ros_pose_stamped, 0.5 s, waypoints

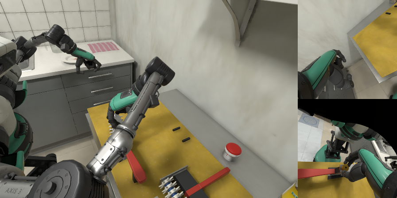R 429 -198 220, 0 0 -100, -86 50 0, 19, tips 15 29 124, 24 64 125, 6 62 125, -10 40 59, -21 40 54. L 417 219 210, 0 0 -100, -100 0 0, 28, tips 16 -17 107, 16 -77 107, 6 -44 74, -10 -40 66, -22 -39 60. Base. Camera 299 -564 613, 42 69 -59, 87 -49 6
right_pose: {position: {x: 0.4288, y: -0.1982, z: 0.2198}, orientation: {x: 0.498, y: -0.867, z: 0.000, w: 0.002}}
right_gripper: {position: 0.0186}
right_thumb: {thumb_x: 0.0151, thumb_y: 0.0292, thumb_z: 0.1241}
right_index: {index_x: 0.0238, index_y: 0.0636, index_z: 0.1251}
right_middle: {middle_x: 0.0062, middle_y: 0.0620, middle_z: 0.1252}
right_ring: {ring_x: -0.0096, ring_y: 0.0400, ring_z: 0.0590}
right_little: {little_x: -0.0211, little_y: 0.0397, little_z: 0.0537}
left_pose: {position: {x: 0.4175, y: 0.2191, z: 0.2095}, orientation: {x: 0.706, y: -0.708, z: 0.001, w: 0.000}}
left_gripper: {position: 0.0278}
left_thumb: {thumb_x: 0.0156, thumb_y: -0.0174, thumb_z: 0.1067}
left_index: {index_x: 0.0162, index_y: -0.0767, index_z: 0.1074}
left_middle: {middle_x: 0.0063, middle_y: -0.0437, middle_z: 0.0742}
left_ring: {ring_x: -0.0096, ring_y: -0.0398, ring_z: 0.0659}
left_little: {little_x: -0.0216, little_y: -0.0386, little_z: 0.0599}
base: {forward: 0.0000, left: 0.0000, turn_left: 0.000}

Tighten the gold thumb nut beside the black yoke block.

right_pose: {position: {x: 0.4277, y: -0.1982, z: 0.2203}, orientation: {x: 0.100, y: -0.995, z: 0.001, w: 0.001}}
right_gripper: {position: 0.0038}
right_thumb: {thumb_x: 0.0168, thumb_y: 0.0458, thumb_z: 0.1195}
right_index: {index_x: 0.0228, index_y: 0.0568, index_z: 0.1231}
right_middle: {middle_x: 0.0061, middle_y: 0.0541, middle_z: 0.1223}
right_ring: {ring_x: -0.0105, ring_y: 0.0417, ring_z: 0.0565}
right_little: {little_x: -0.0213, little_y: 0.0414, little_z: 0.0506}
left_pose: {position: {x: 0.4171, y: 0.2189, z: 0.2097}, orientation: {x: 0.706, y: -0.708, z: 0.001, w: 0.000}}
left_gripper: {position: 0.0277}
left_thumb: {thumb_x: 0.0161, thumb_y: -0.0179, thumb_z: 0.1068}
left_index: {index_x: 0.0162, index_y: -0.0759, index_z: 0.1078}
left_middle: {middle_x: 0.0063, middle_y: -0.0437, middle_z: 0.0740}
left_ring: {ring_x: -0.0097, ring_y: -0.0402, ring_z: 0.0651}
left_little: {little_x: -0.0215, little_y: -0.0386, little_z: 0.0599}
